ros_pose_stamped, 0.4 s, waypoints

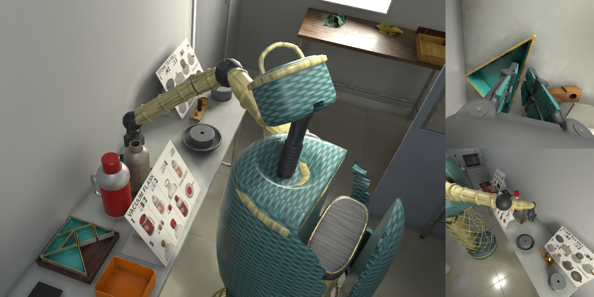R 839 -250 34, 0 0 -100, -98 -21 0, 18. Base. Camera -134 685 1388, 35 -64 -69, -83 -55 9
pose: {position: {x: 0.8394, y: -0.2504, z: 0.0342}, orientation: {x: -0.778, y: 0.628, z: 0.000, w: 0.002}}
gripper: {position: 0.0180}
base: {forward: 0.0000, left: 0.0000, turn_left: 0.000}

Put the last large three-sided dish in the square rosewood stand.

pose: {position: {x: 0.8396, y: -0.2509, z: 0.0338}, orientation: {x: -0.778, y: 0.628, z: 0.000, w: 0.002}}
gripper: {position: 0.0000}
base: {forward: 0.0001, left: 0.0000, turn_left: 0.000}
